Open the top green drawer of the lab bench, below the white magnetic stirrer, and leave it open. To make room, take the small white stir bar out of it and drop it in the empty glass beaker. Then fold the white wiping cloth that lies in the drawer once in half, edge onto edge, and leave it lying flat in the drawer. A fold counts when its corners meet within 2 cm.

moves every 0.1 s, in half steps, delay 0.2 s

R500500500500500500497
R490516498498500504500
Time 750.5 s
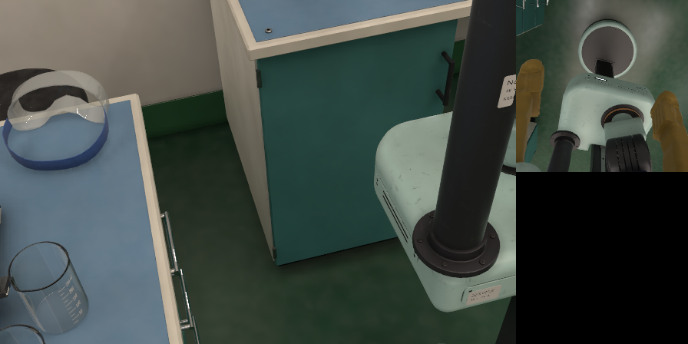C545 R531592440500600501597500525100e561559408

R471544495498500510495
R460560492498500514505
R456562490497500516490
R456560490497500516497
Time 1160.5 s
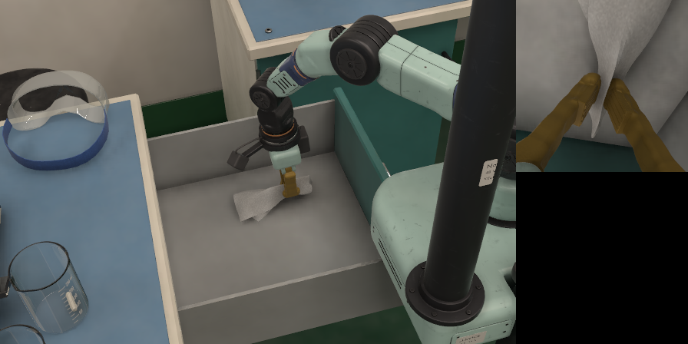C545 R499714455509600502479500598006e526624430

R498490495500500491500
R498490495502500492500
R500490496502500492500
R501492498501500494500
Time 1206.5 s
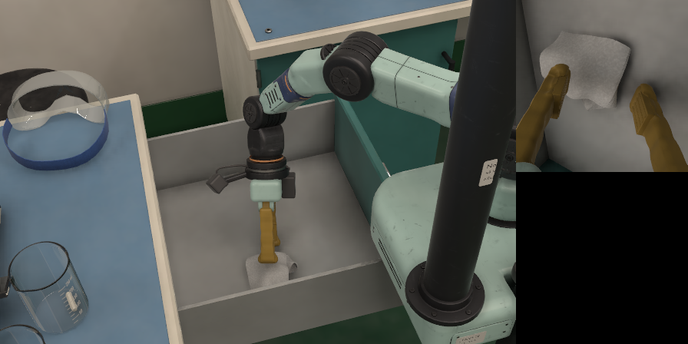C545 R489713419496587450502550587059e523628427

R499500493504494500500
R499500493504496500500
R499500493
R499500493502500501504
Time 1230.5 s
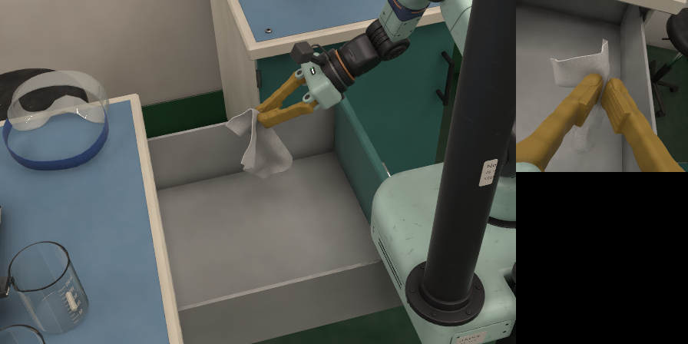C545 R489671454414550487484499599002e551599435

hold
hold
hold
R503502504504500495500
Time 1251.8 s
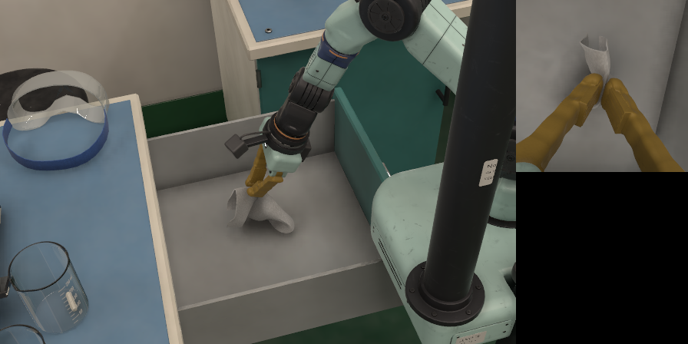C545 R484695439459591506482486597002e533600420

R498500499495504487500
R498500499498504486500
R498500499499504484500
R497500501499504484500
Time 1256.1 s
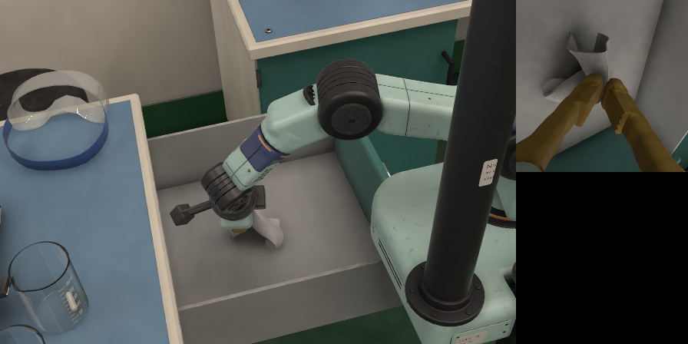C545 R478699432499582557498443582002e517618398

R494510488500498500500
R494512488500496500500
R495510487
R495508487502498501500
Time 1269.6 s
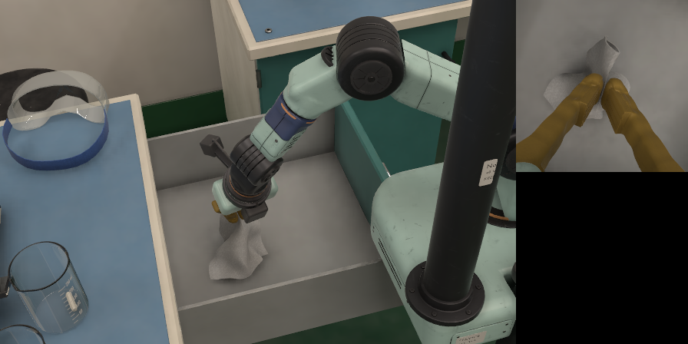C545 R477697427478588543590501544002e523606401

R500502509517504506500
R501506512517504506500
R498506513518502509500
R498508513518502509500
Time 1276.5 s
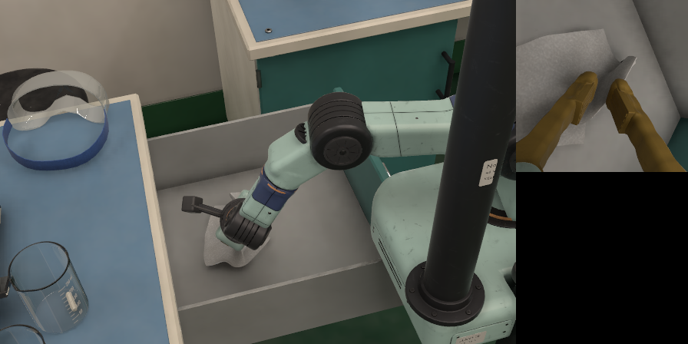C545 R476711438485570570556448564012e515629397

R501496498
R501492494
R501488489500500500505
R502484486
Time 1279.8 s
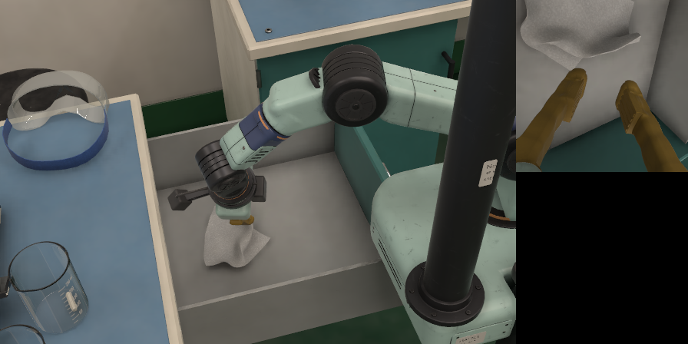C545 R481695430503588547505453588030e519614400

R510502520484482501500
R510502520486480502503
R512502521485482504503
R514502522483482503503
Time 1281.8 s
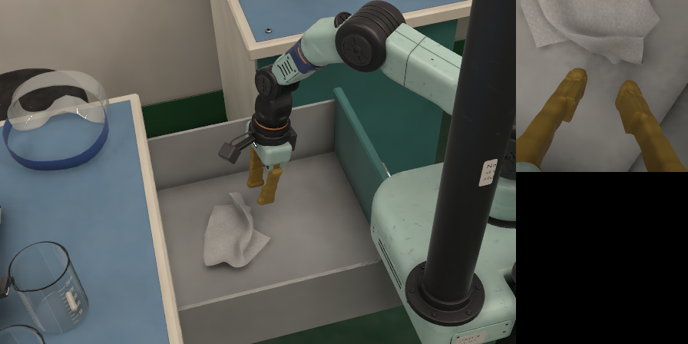C545 R486709450481598492459500591027e528618430

R500500500502500501500
hold
hold
hold
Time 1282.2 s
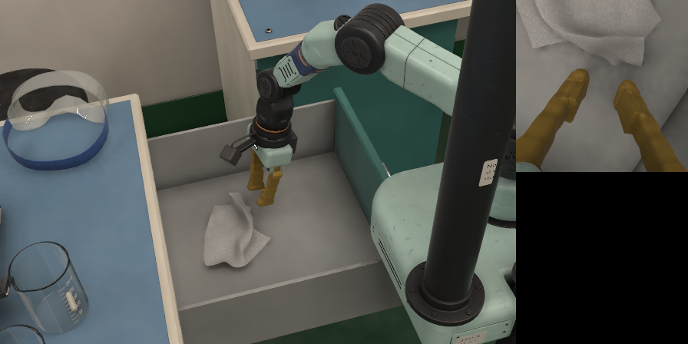C545 R486711450480598492459499591026e527620430

hold
R496498498
R493498497
R491498496
R491500496
R490500498
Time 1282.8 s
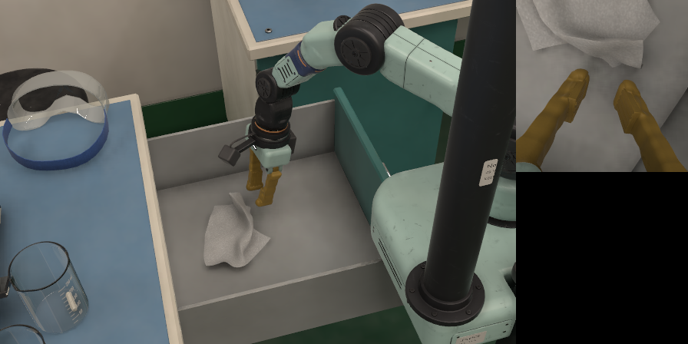C545 R485711449480598492458499591026e527620430

R490500498
R490498498498500499500
R493498497
R491500496499500502500
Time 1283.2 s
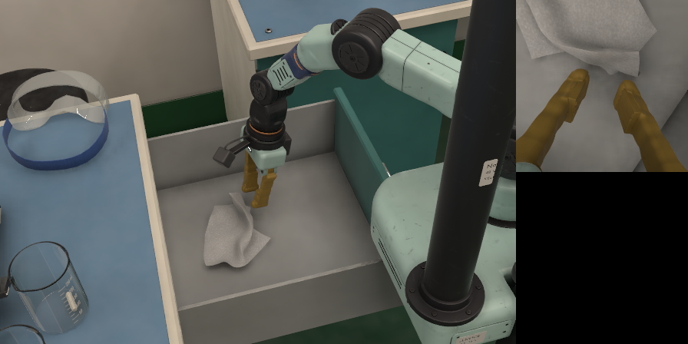C545 R483711449480598492459499591026e526621429

R491504496
R491504496
R493502497
R493502497499500502500
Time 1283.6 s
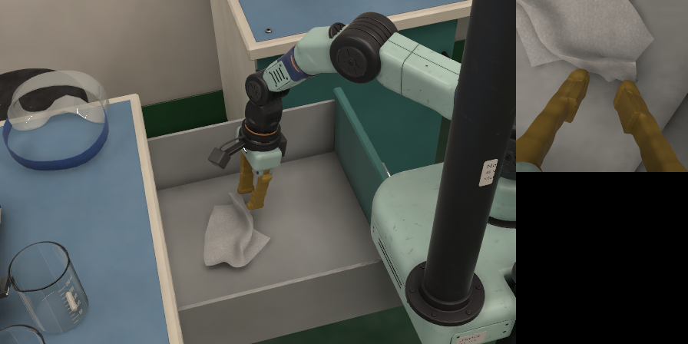C545 R481711448480598491458500591026e526622429

R491504496
R490504498
R492502498499500502500
R492502498
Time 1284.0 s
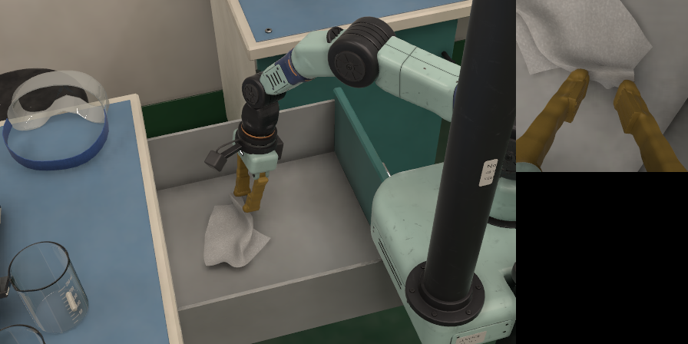C545 R479711447479597490459500591026e525624428

R492504498
R491506496499500502500
R491508496
R494510495
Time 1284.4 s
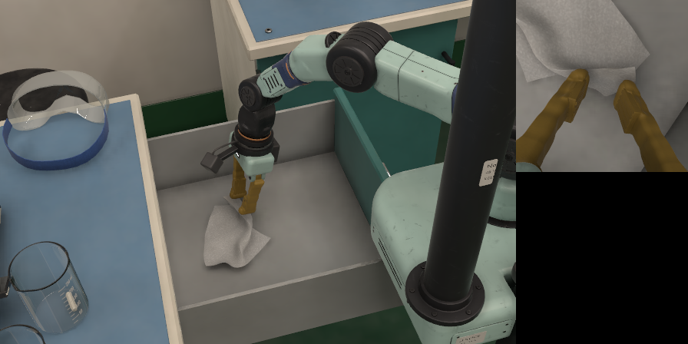C545 R477712446478597490459500591026e524626428

R493510497499500502500
R495508497
R495506497
R495506497
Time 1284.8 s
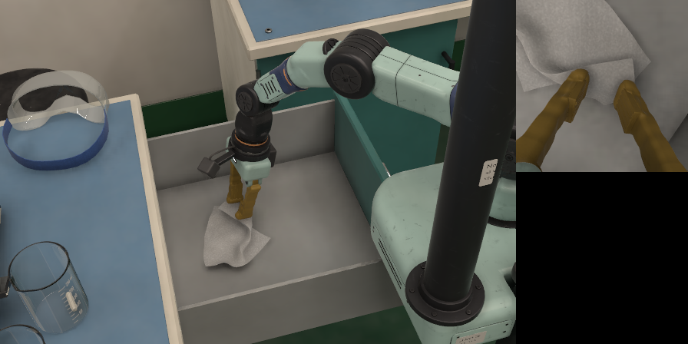C545 R476714445478597489458500591026e524628428

R495506497
R495504497
hold
hold
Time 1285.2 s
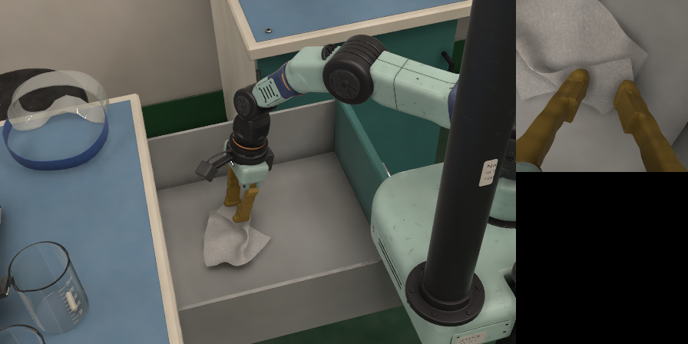C545 R474715445477597489458500591026e523630428

hold
R506490501503498499505
R511480501504496497522
R513476495503496495500
R515478492503496493539
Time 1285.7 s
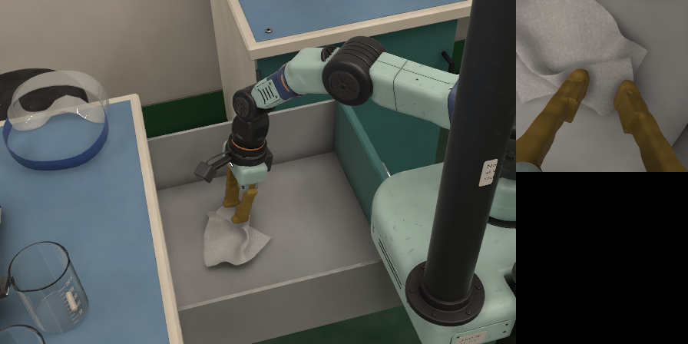C545 R474715445477597490458500591026e523629427

R516488490504496491500
R516500490504494491500
R511512490503494493500
R508518493503496495500
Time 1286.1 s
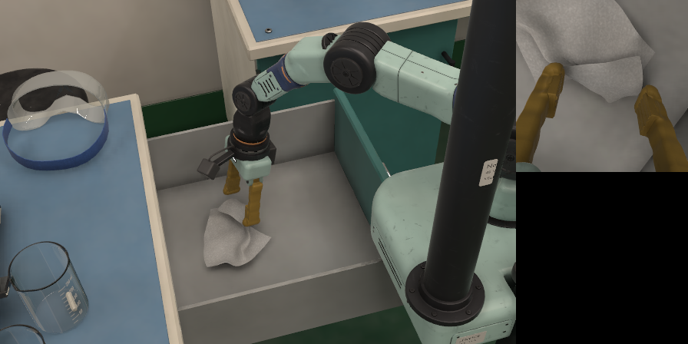C545 R477711443482598492455499590068e523624426

R504522497
R500520500
R499514502
hold
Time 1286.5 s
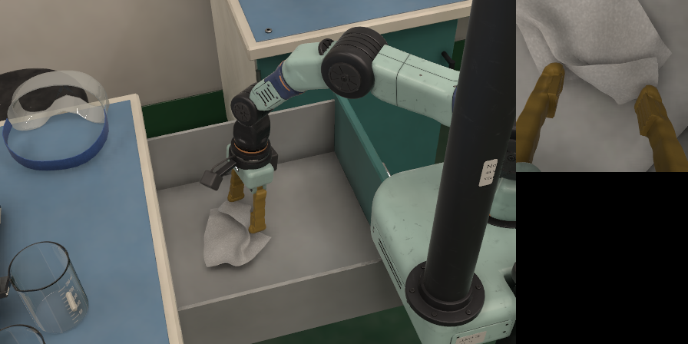C545 R479714442486599494453499588068e522625425

hold
hold
hold
R499500497498498499500
R499502497
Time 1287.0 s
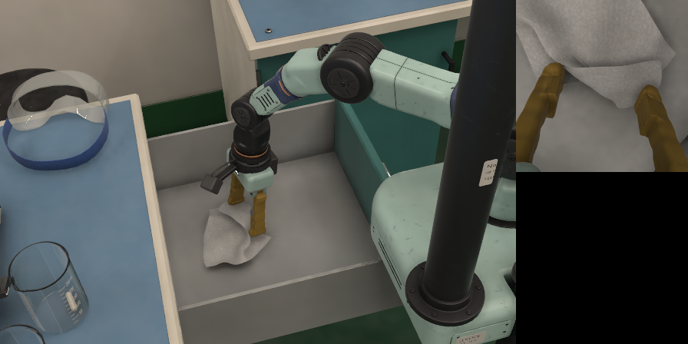C545 R479716442486599493453499588068e522627425

hold
R501504498
R501504498
R501504498
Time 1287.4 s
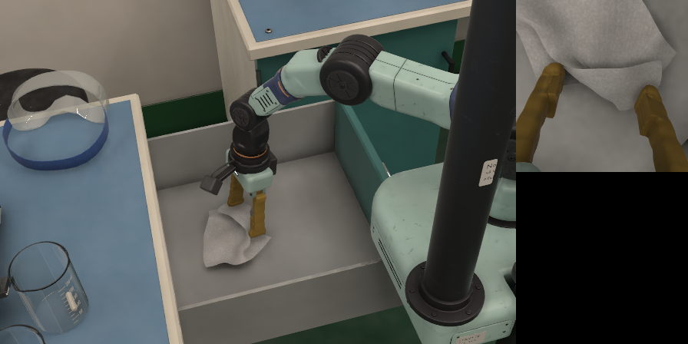C545 R479716442487599493452500588068e522628425

R500504500
R502504501
R502504501
R500504500
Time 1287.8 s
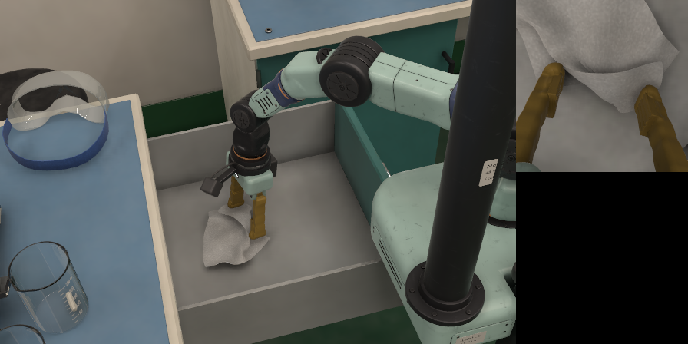C545 R479717442487599493452500588068e522628425

R497504501
R497504501
R500504500
R500500500
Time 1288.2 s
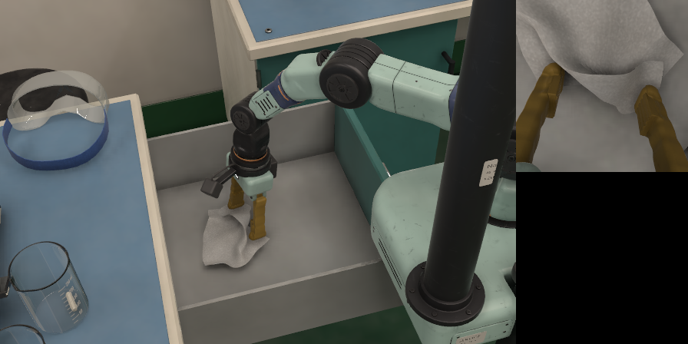C545 R479718442487599493452500588068e522629425

R500500500
hold
hold
hold
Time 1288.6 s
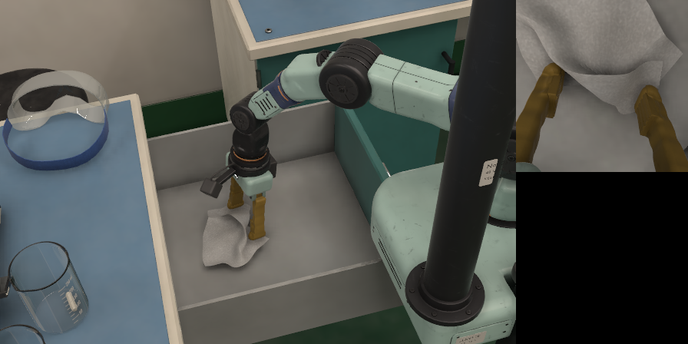C545 R479718442487599493452500588068e522629425

hold
R500500500500500500507
R502502501
R502502501501502498515
R504502502
R502502501500500500509
R502502501
R502502501500500500507
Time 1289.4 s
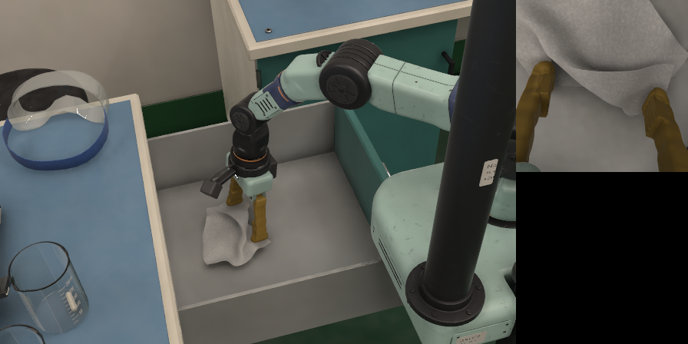C545 R479718442487599493453500588083e522629425

R502504501
R502504501
hold
R502504501
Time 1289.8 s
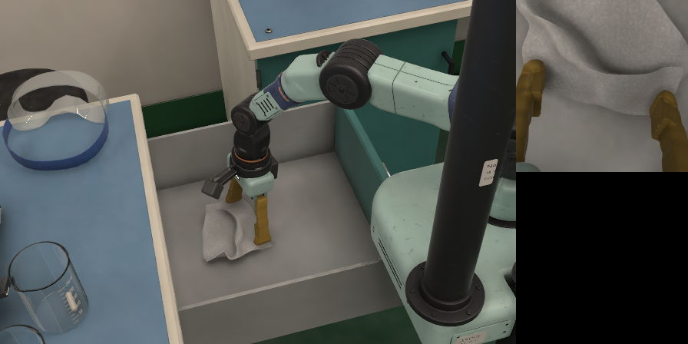C545 R479719442487599493453500588098e522629425

R507504499500502500500
R512502497500504500500
R515504496498504499500
R517504497498504499500
R517504497500506500500
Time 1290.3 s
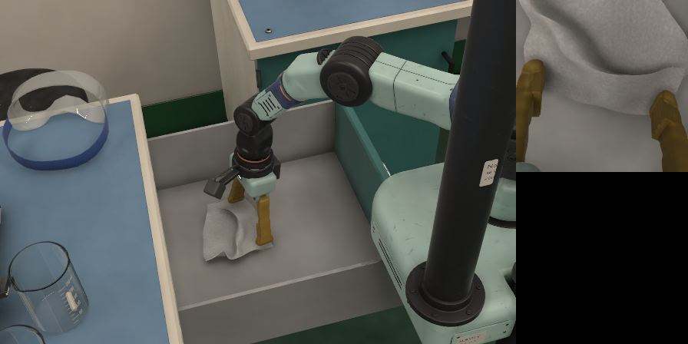C545 R481719442487599493454500589098e522628425

R518504495
R518504495501504498500
R518504495501504498500
R516504494498506499500
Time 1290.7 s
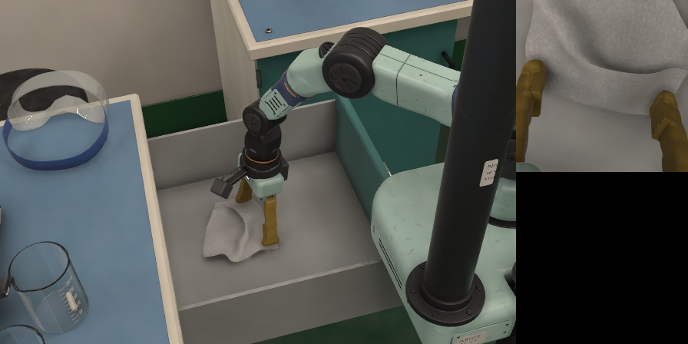C545 R484719441486599494457500590098e523625426

R516504494
R518504495500504500500
R518504495500506500500
R518504495
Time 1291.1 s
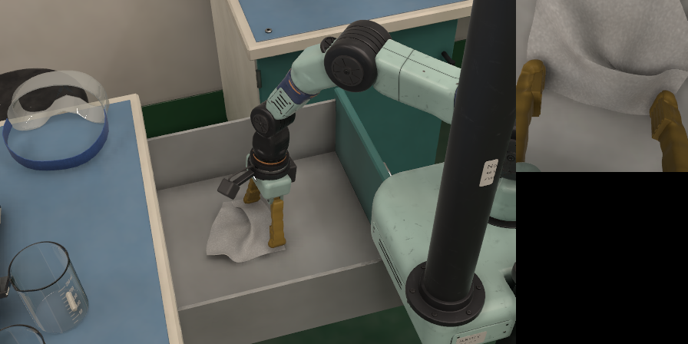C545 R487719440486599494460500592098e523622426

R519504493501504498500
R519504493501506498500
R517504493
R516504494500504500500
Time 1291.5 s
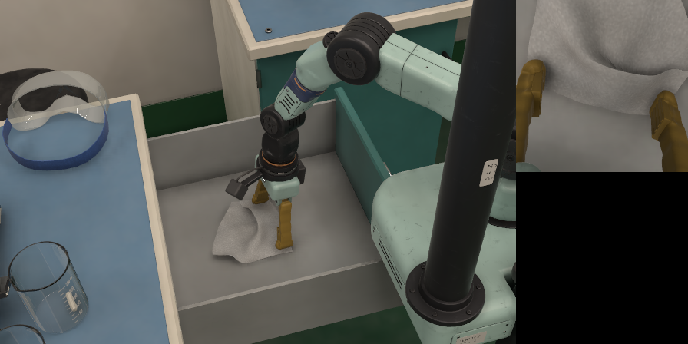C545 R490719440486599495463500593098e524620426

R518504495500506500500
R518504495
R518504495500504500500
R516504494500504500500
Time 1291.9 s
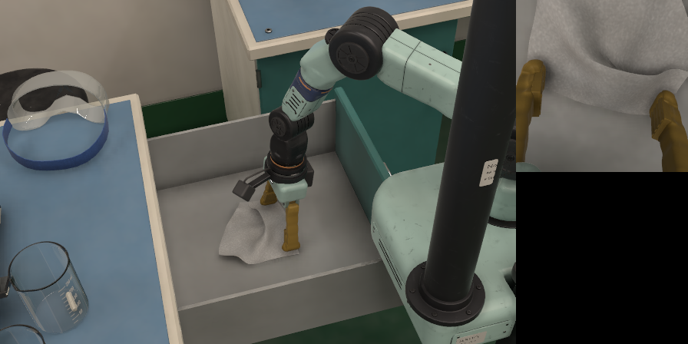C545 R494719438486599495467500594098e525618426

R518504495500506500500
R519504493
R517504493501504498500
R512504494501504498500
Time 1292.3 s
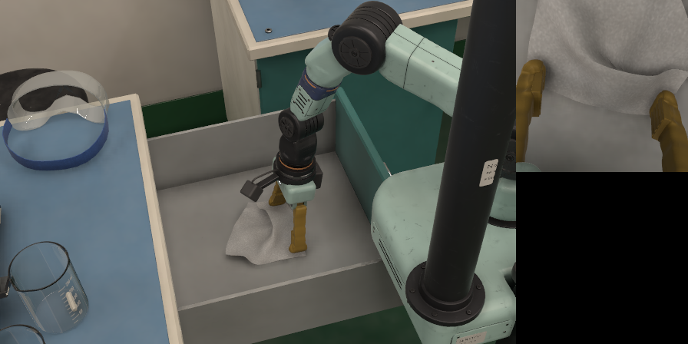C545 R497719438486599496470500595098e526616426

R505504498
hold
hold
R502494501
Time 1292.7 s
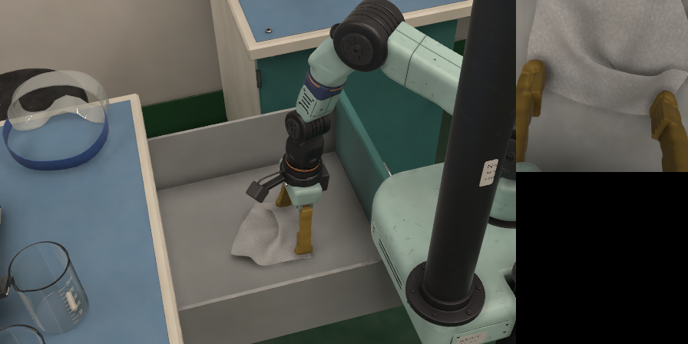C545 R499719437486599496472500596098e526615426

R502484501
R500474500499498502500
R500472500497496501496
R496480503500490500500
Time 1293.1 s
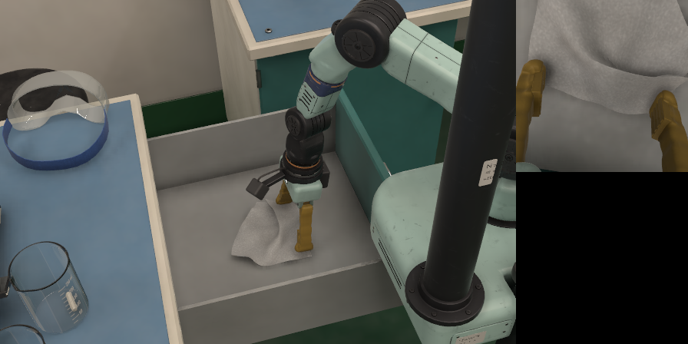C545 R500717437486599496472500596098e527614425

R491490505502482496491
R489494504502476496500
R491492505502474496487
R490492506502474496500
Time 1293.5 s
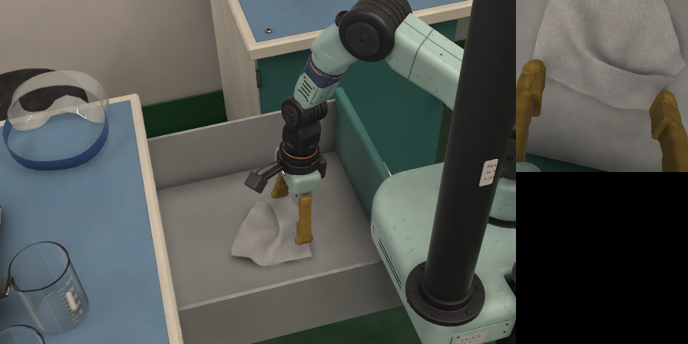C545 R498713437488599495463500593098e528611425

R490494506502476496482
R490496506502476496500
R490494506502476496495
R490494506501474498500
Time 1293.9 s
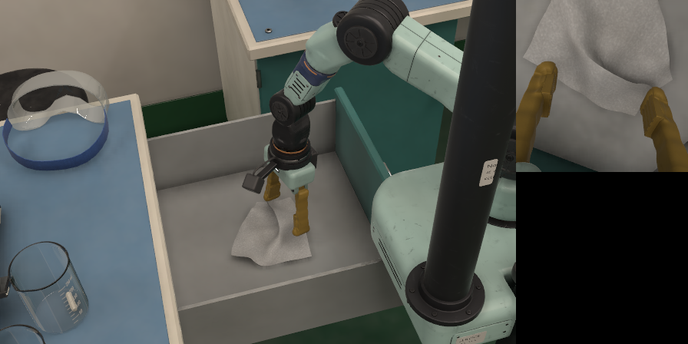C545 R496711439491599494447500585080e527612425

R490494506503474499496
R490498506503474499500
R491500505503474499496
R496502505501474498500
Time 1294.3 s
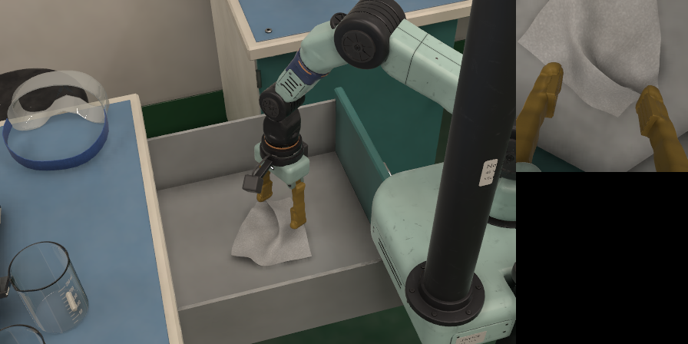C545 R494710440494600494432500573071e526613425

R497502505503474499495
R497502505503474499500
R497502505503474499496
R497502507503474499500
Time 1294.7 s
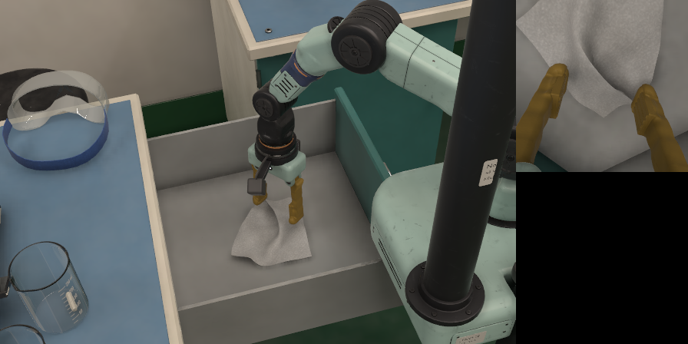C545 R493711441496600495419500559062e526615425

R495500506503474499495
R495500506503474499500
R496502505503474499496
R496502505503474499500
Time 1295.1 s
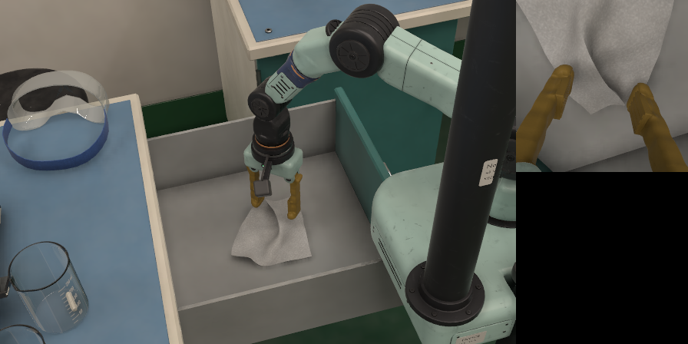C545 R492711442498600496409500542053e525617425

R495502506503474499495
R496504505503476499500
R496508503503480499500
R496514503503486499500
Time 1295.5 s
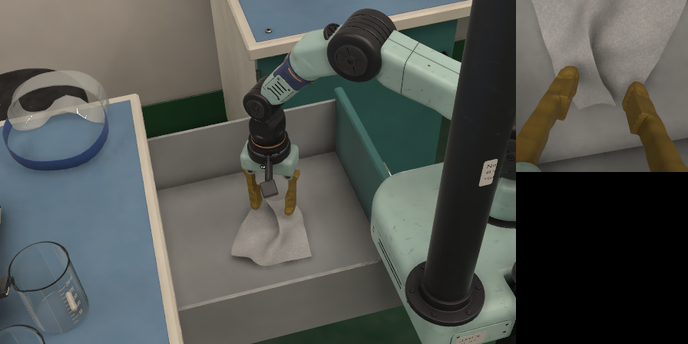C545 R491711443500600497403500524044e524618425

R498516504500492500500
R499512502500496500500
hold
hold
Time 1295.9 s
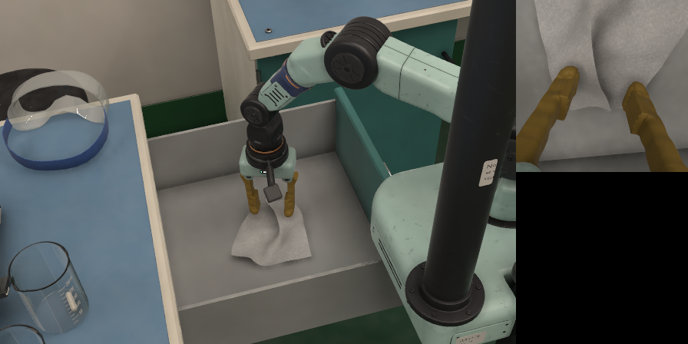C545 R490714444500600498401501515044e523621425

hold
R500508500500500500504
R500514500
R500512500
hold
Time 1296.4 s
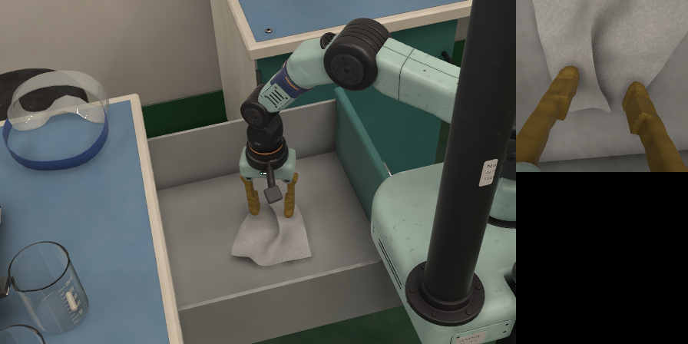C545 R490715444500600499401501515044e523622425

R502500501500500500497
hold
R500500500500500500497
R501500498
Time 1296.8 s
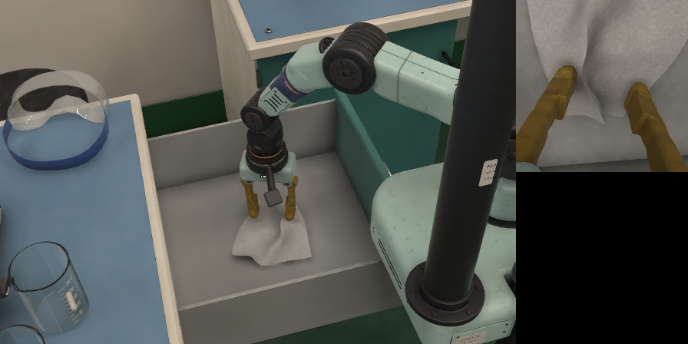C545 R490716444501600499401501515048e523623425

hold
hold
hold
hold
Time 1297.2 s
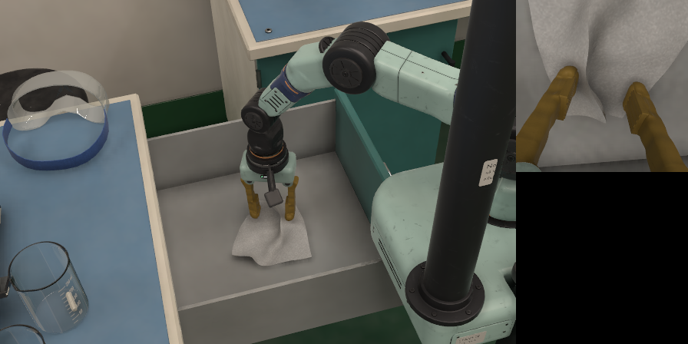C545 R490716444501600499401501515045e523623425

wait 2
R500502500501502503500
hold
R498502499
hold
R501504498
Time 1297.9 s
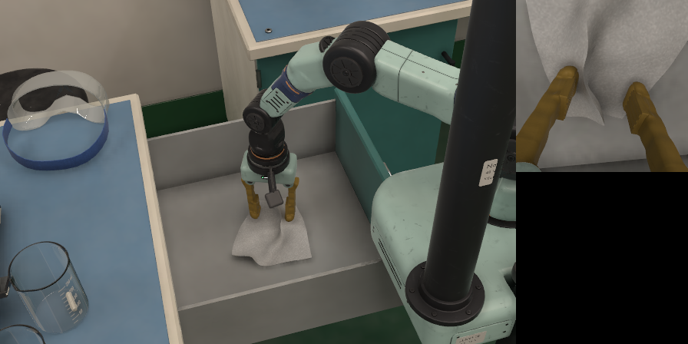C545 R490717444499600499401500516045e523623425

hold
R502504501
hold
R500504500
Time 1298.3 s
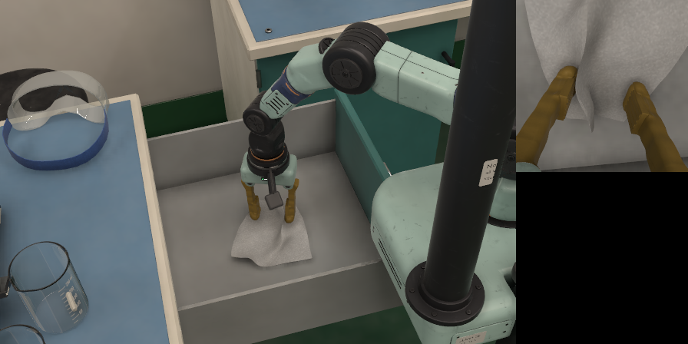C545 R490717443499600499401500516045e523623425

R500504500
R500504500
R500504500
R503508499
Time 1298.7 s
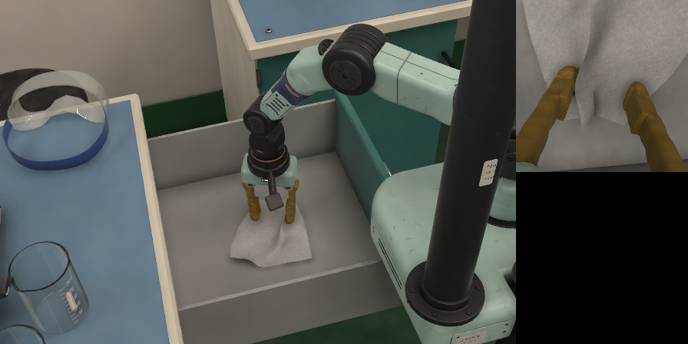C545 R490718443499600499401500516045e523624425

R500500500
hold
hold
hold
hold
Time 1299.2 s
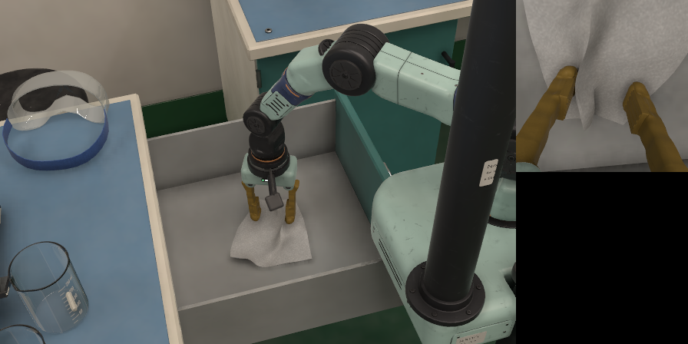C545 R490718443500600499401500516045e523624425

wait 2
R501502503
R501502503501498498500
hold
R502502501500500500507
R504502500
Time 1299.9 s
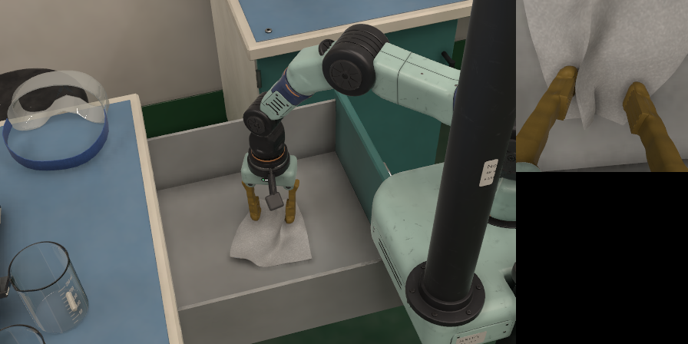C545 R490718444500600499401500515045e523624425

R507502499500500500514
R510502498
R510504498498500499508
R510504498
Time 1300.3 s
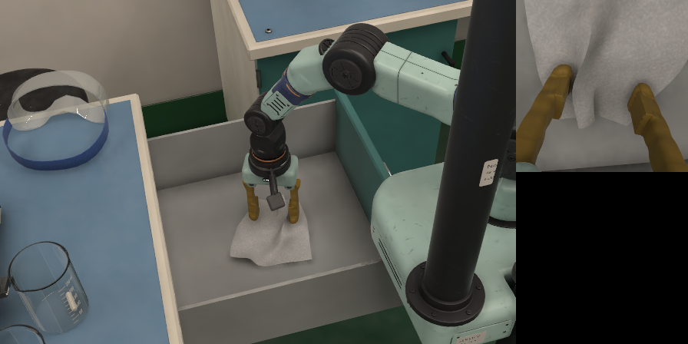C545 R491718444500600499401500515059e523623425

R510502498500500500507
R510502498
R509502500500500500507
R509502500
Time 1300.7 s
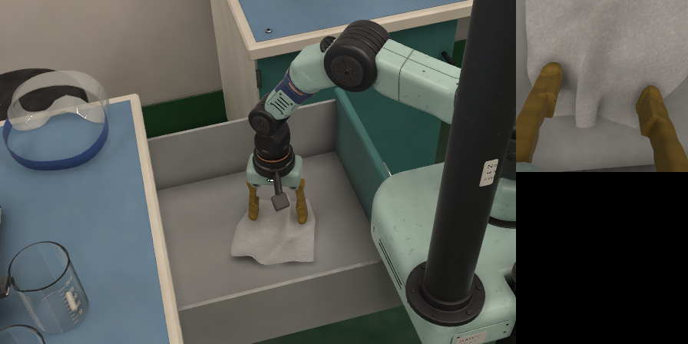C545 R493718443500600499401500515074e523622425

R507502499500500500506
R508502497
R507502499500500500506
R509502500
